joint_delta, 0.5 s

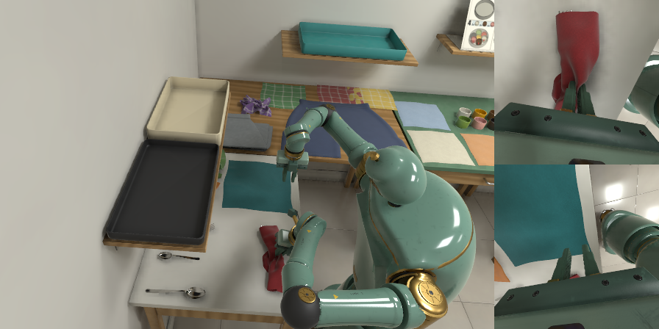R joints 115 68 -77 131 -121 129 109, 415 -278 119, 0 0 -100, -100 0 0, 22. L joints 120 16 -102 126 98 -89 51, 443 -8 28, 33 -16 -93, -95 -6 -32, 6. Torso joints 155. Base. Camera 578 648 1028, 0 -74 -68, -100 -5 5

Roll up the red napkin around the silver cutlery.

R500500500499500500499500 L486502520414608510377499 B500500500
